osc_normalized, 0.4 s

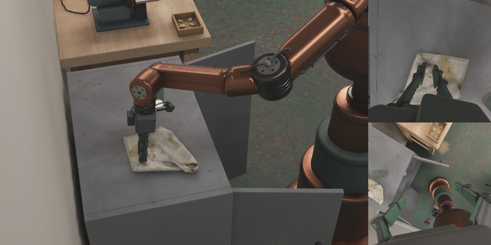R 502 94 1326, 0 0 -100, 0 -100 0, 138. L 488 739 940, 8 8 -99, 65 -76 0, 21. Camera -309 1710 2177, 41 -62 -67, -85 -53 -3

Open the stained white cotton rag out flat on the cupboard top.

[0.000, 0.000, 0.000, 0.000, 0.000, 0.000, -1.00, -0.003, -0.002, -0.050, 0.000, 0.000, 0.000, 0.69]
